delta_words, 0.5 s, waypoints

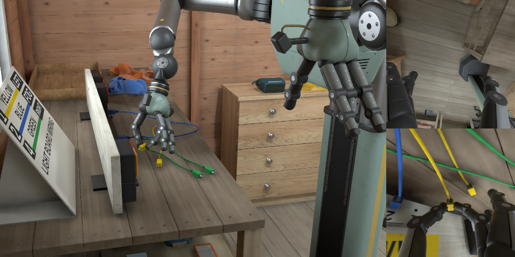R -134 486 1234, -23 86 -45, 88 -1 -47, 9, tips 0 -14 145, 23 79 145, 0 12 146, -23 77 145. L 196 217 681, 0 100 0, -40 0 92, 126, tips 0 76 145, 23 -101 130, 0 -74 147, -23 -101 130. Base. Camera 541, 0 34 94, 100 -1 0

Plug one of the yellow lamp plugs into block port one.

R left 5 up 5 away 16 cw 19 close 9t500510496i500500500m500485494r500500500 L right 0 tipaway 0t500500500i500498498r500498498 B500500500
